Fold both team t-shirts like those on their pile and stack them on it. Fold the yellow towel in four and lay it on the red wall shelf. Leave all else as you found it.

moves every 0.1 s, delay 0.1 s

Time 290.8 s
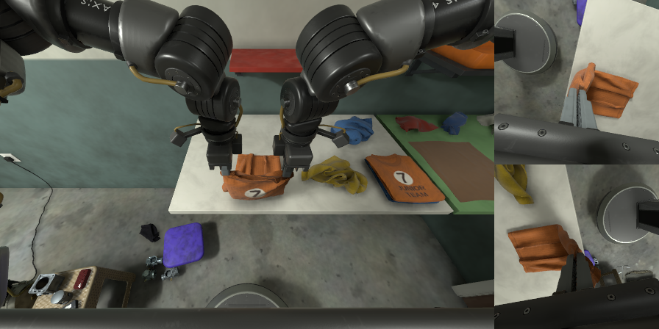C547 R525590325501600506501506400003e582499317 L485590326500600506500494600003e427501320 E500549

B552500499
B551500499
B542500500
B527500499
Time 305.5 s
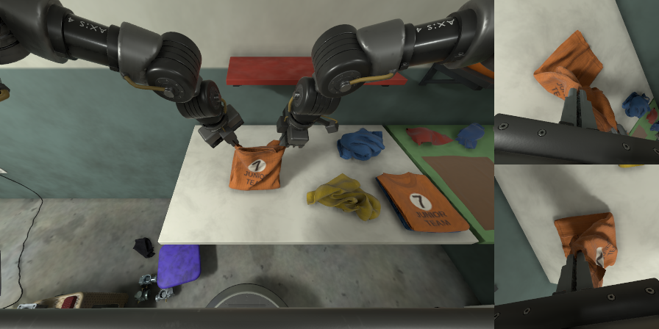C548 R527593357488592538501538408003e591507317 L489593357528588537578457545003e416503318 E500549

R498494479497500500500 L499495480499507502500
R499498489 L499498489
R499500496
hold
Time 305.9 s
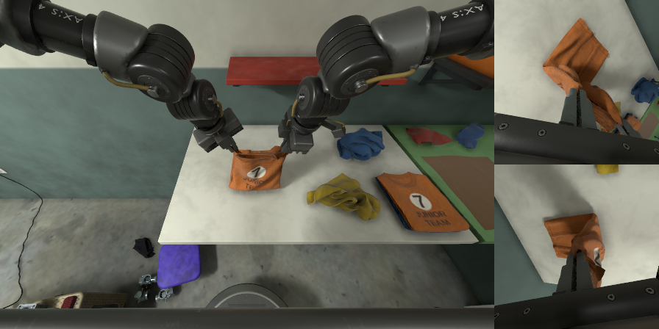C548 R527590348488593534500535406003e591503315 L489590349529590534583459537003e415500316 E500549

R500500500
hold
hold
B497500500
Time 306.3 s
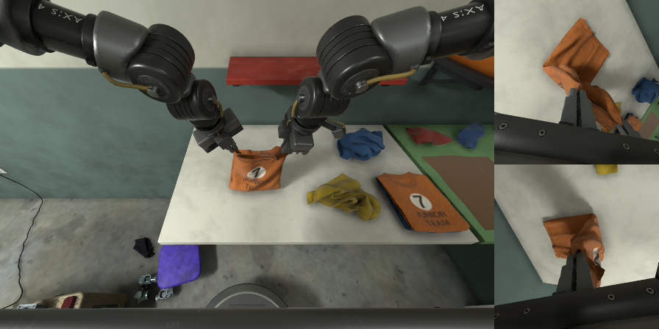C548 R527590348488593534500534406003e591503315 L489590349529590533583459537003e414500316 E500549

B485500500
B469500500
B456500500
B454500500
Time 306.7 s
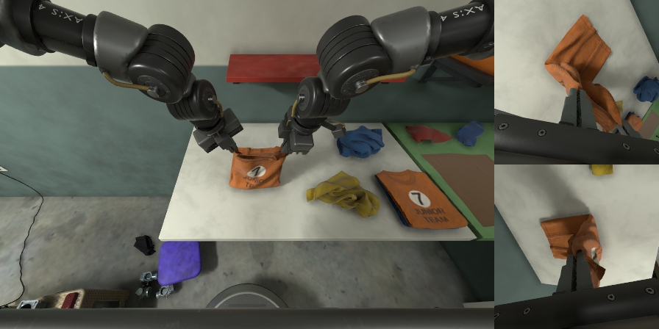C548 R527591347488594533501533406003e591503312 L489591348529590533583460538003e414500313 E500549

B461500500
B477500500
hold
hold
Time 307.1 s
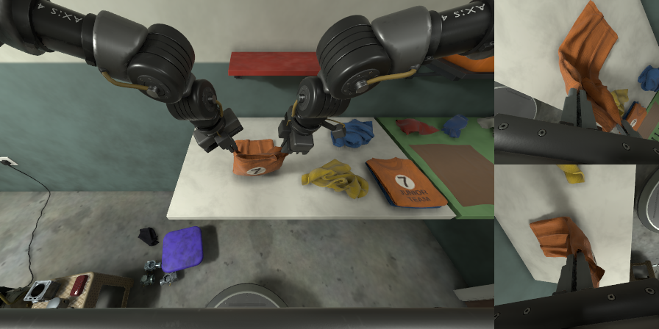C547 R527589349488593535501536407003e591503318 L489589349529589535583459537003e415500319 E500549

L500502504499501500500
hold
hold
hold
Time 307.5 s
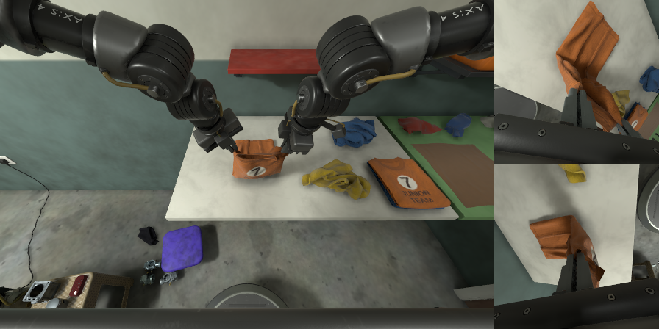C548 R527590348488593534500534406003e591503314 L489590349529590533584459537003e414500315 E500549

hold
hold
hold
hold
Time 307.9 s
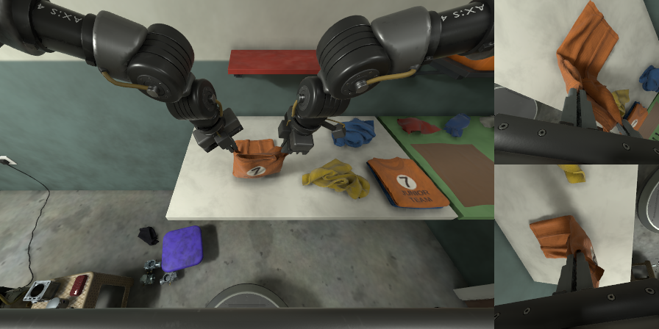C548 R527590348488593534501534406003e591503315 L489590349529590533584459537003e414500315 E500549

hold
hold
R500501500 L500501500
R500504495 L499504495499499500500
